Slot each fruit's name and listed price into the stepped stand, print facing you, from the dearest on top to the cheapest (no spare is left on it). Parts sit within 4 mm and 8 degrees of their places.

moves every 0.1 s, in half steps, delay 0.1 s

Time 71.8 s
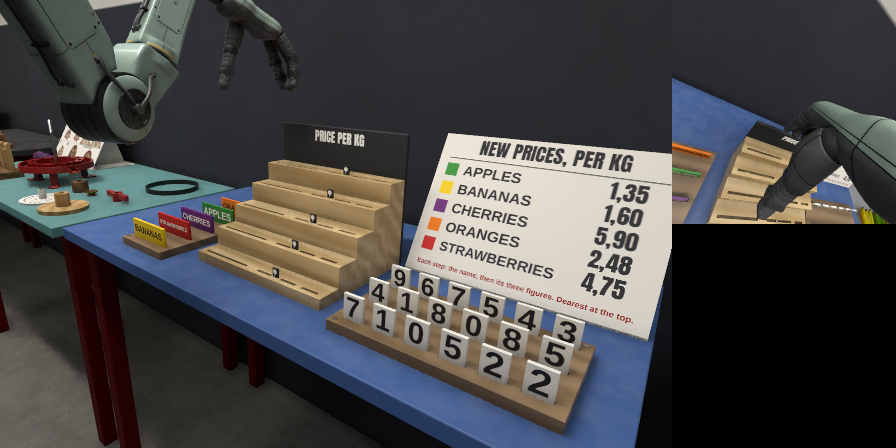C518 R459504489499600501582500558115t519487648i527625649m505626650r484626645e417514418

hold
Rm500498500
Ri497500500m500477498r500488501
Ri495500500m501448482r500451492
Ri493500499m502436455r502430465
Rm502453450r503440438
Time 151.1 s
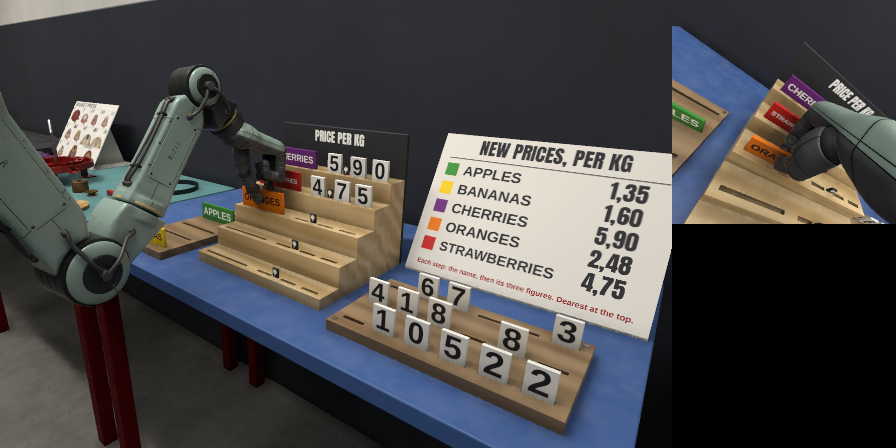C518 R462562477506600507571491570000t519547649i522568650m508554578r486551570e408570399

hold
hold
R499502502t501505499i501495499
R499504502t500502500i500498500
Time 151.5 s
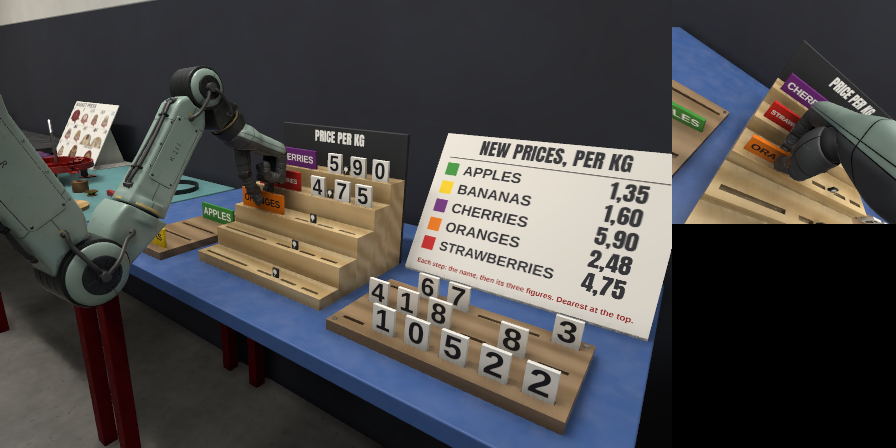C518 R462562477506600507571491570000t519547649i522568650m508554578r486551570e408570399

Rt500499500i500500499
Ri500500499
Rt501499500i500501500
R499498497t501499500i500501500
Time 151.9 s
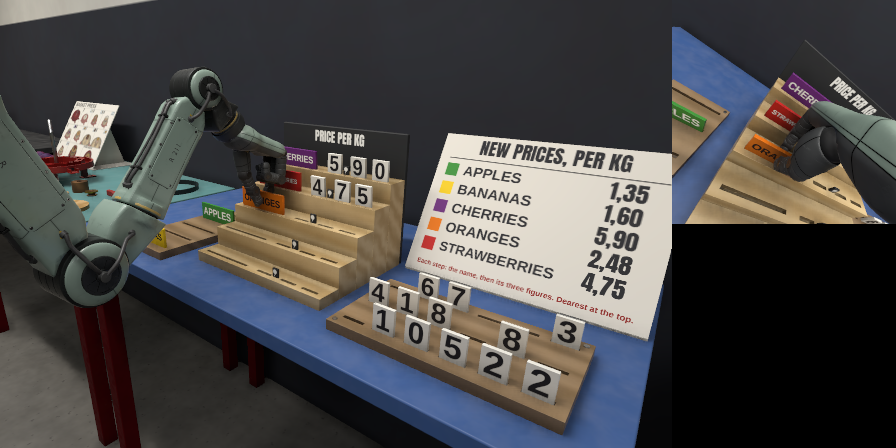C518 R462562477505600507571491570000t519545649i522569650m508554578r486551570e408570399

R498482499t501497500i500503500
R499466497t500493500i499506500m500500502r500499503
R511456486i499505500m500498505r500499506
R526456469500500500500m500498506r501498507
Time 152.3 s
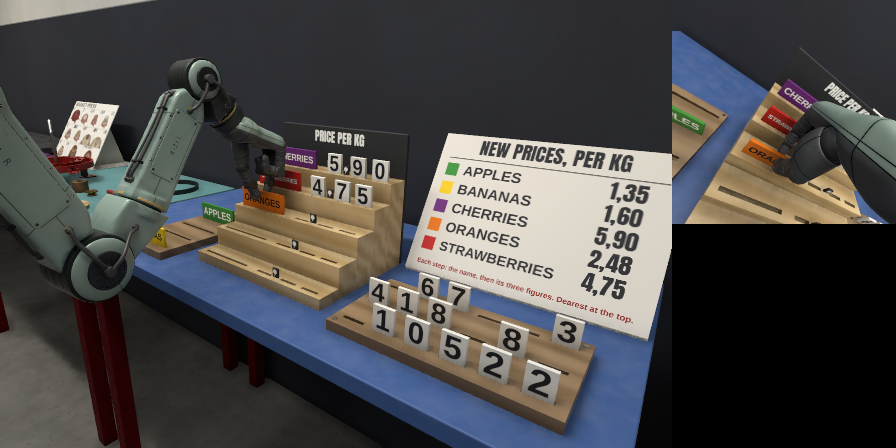C518 R463556476506600507570491570004t519540649i521574650m508553580r486550573e411568402

R543466449m500500503r501499506
R556482431500500500500m500500503r500499504
R562494421501500498500i500499500m500500503
R564502417m499500503
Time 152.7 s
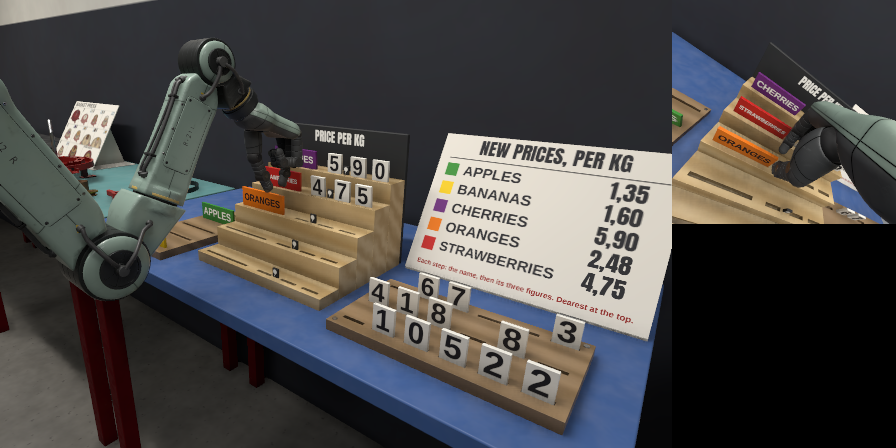C518 R474551462506599508570490570006t519538649i521575650m509552585r486548579e418568397

R566506418m499500503r500500501
R568508419500500500500m500500503
R566508418
R563508419501500498500m500501502
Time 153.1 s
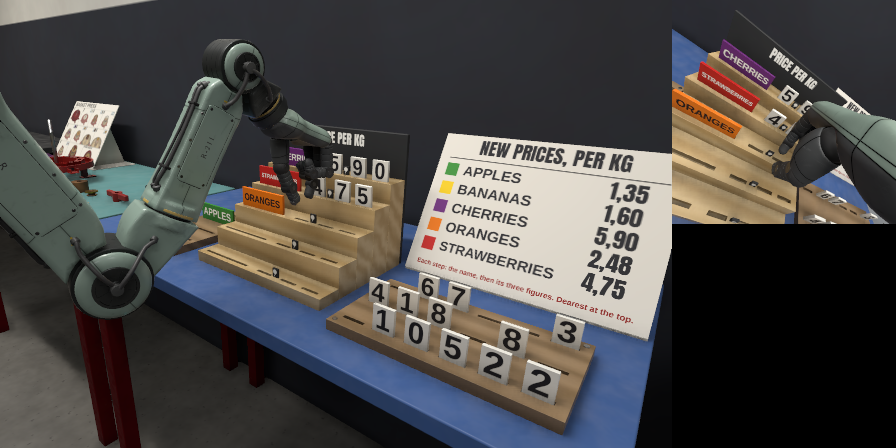C518 R489553443506599509570489571005t519538649i521574650m508552589r486548580e424569388

R563508419
R565510420
R562512421499500497500
R560516420
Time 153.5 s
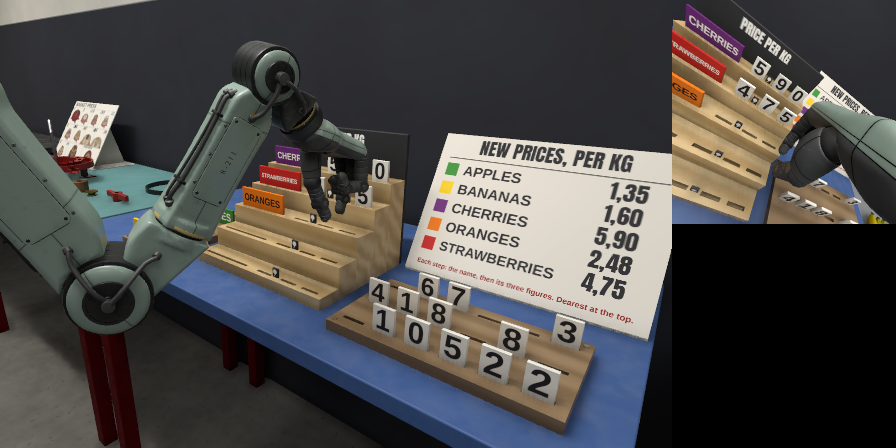C518 R503555426508599509570488571006t519538649i521574650m508553590r486548580e429568378

R560518420501500498500
R562520421
R560520420
R559518419
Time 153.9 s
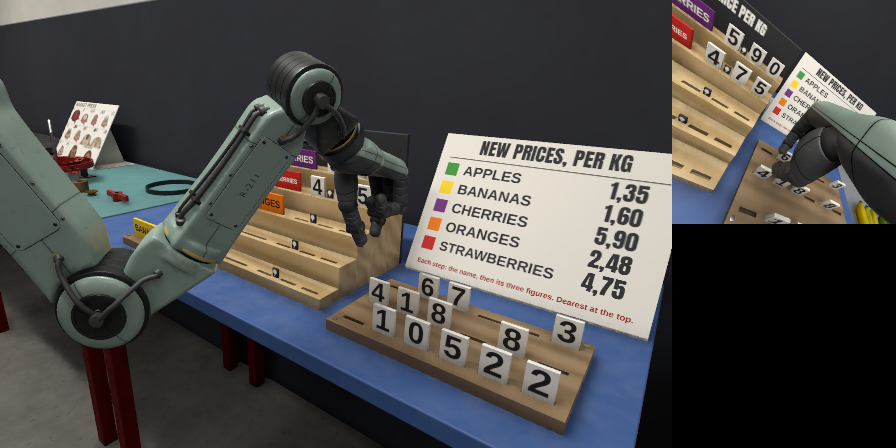C518 R517559407508599510569487571006t519538649i521574650m508553590r486548580e434567370

R560520420501500498500
R562526421
R566528423499500497500
R566528423499500497500
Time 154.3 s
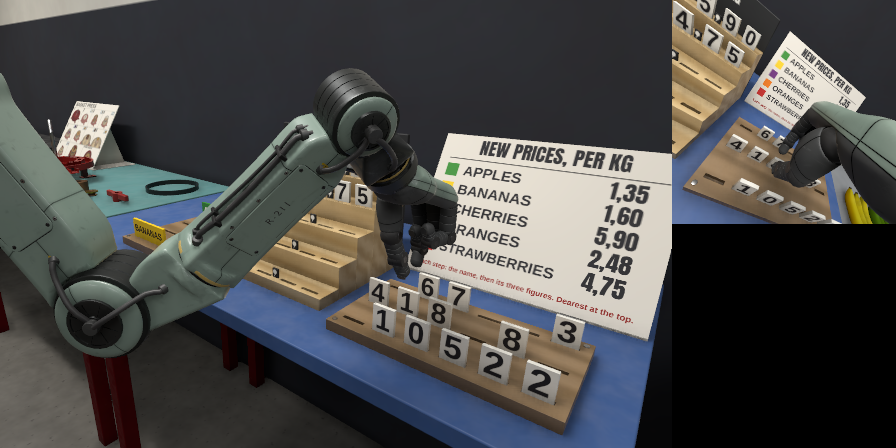C518 R531565390508599511569487571006t519538649i521574650m508553590r486548580e440564362

R559526421
R555528421499500497500
R552532422
R551538428
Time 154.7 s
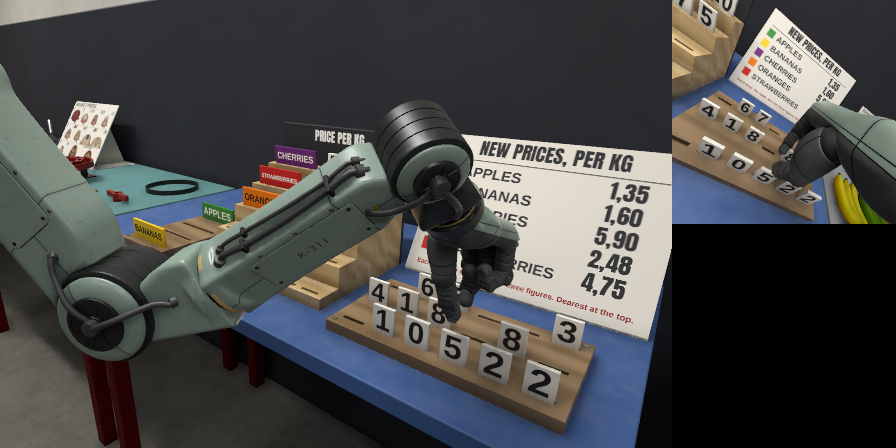C518 R544571372509599511568486572006t519538649i521574650m508553590r486548580e446559354

R539542451501500498500
R526542473
R512536491
R501530498
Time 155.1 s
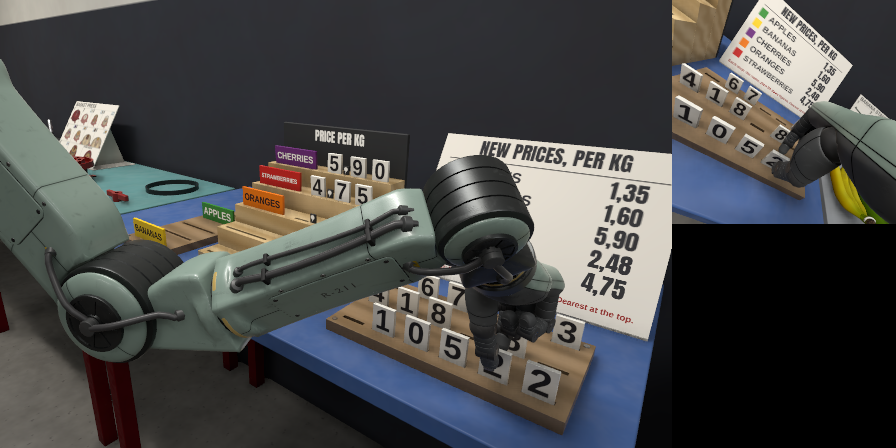C518 R550580364509599512568485572006t519538649i521574650m508553590r486548580e448556350

R497518501
R500504500
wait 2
R502500501t500503500i500499500
R502502501t500506500i500496501
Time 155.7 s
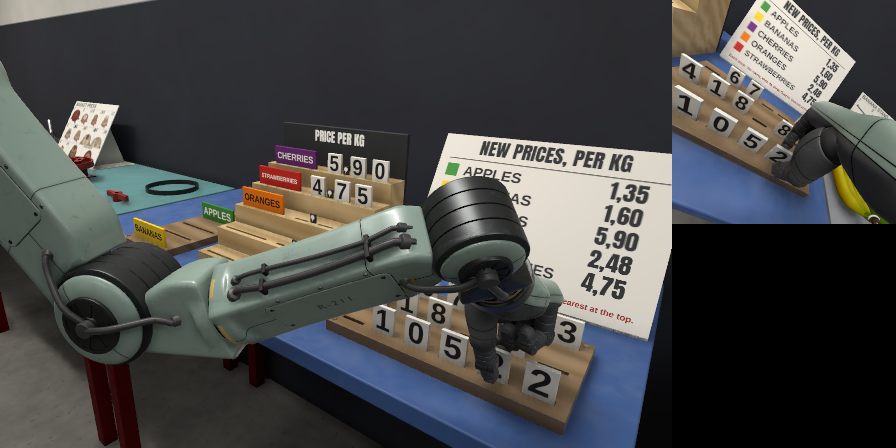C518 R550583364509599512568485572005t519538649i521574650m508553590r486548580e447557350

R502502501
Rt500506500i501495500
Rt500505500i501493500
Rt500505500i501493500
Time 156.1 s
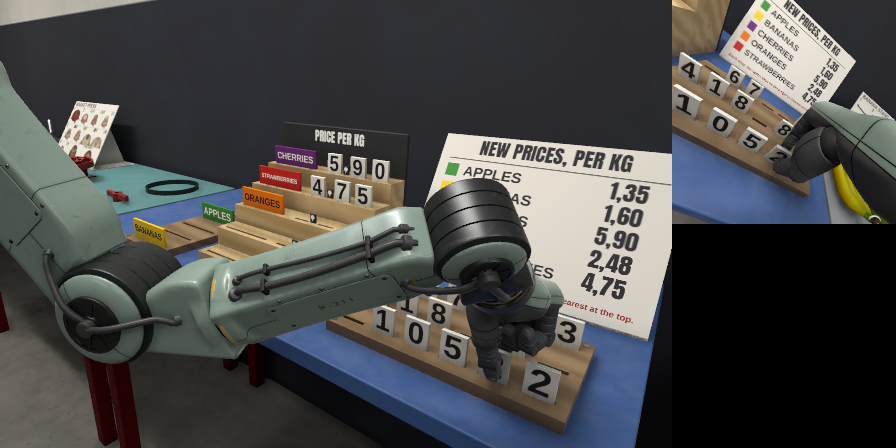C518 R551583364509599512568485572000t519545649i522569651m508553590r486548580e448557350

Rt500502499i500496499
R500498500t501505498i501494497m500500498r500500498
R500486500m500499496r500500496
R500468500t501508498i501493498
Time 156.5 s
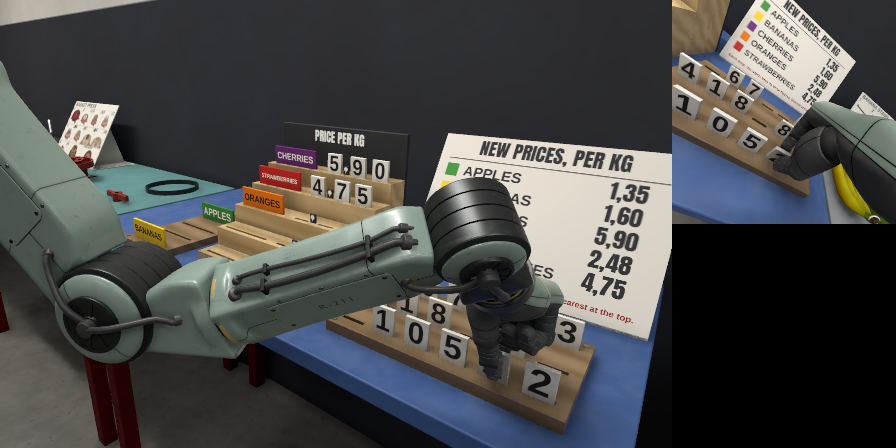C518 R550583364509599512568485572000t519546649i522567651m508553589r486548579e448557350

R500448500m500500496r500500496
R499430502
R493414512500500500500m500500497r500501497
R484406526m500500497
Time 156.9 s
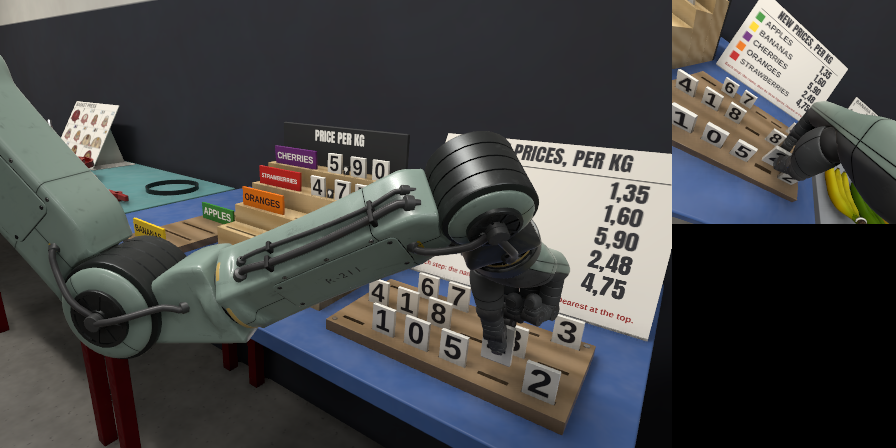C518 R550570365510599512568485571000t519547649i522567651m508552584r486548574e452554350

R468414546
R454428564499500502500
R448444574
R447458580
